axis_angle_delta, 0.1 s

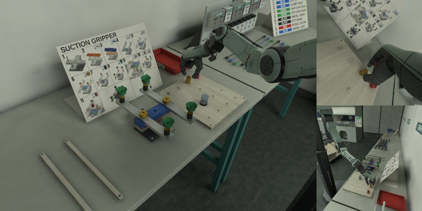R 66 -747 53, -7 -10 -99, 64 -77 3, 16, tips 20 32 148, 21 80 150, 8 53 89, -13 49 80. Base. Camera 611 143 669, -32 -71 -62, -93 36 6

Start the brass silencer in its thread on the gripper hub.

position: 0.0 0.0 -1.3; rotation: -0.83 -0.54 0.14 0.3; gripper: 1.6; thumb: 0.0 0.1 0.0; index: 0.0 0.0 0.0; middle: 0.0 -0.1 0.0; ring: -0.1 0.0 0.0
base: 0.0 0.0 0.0
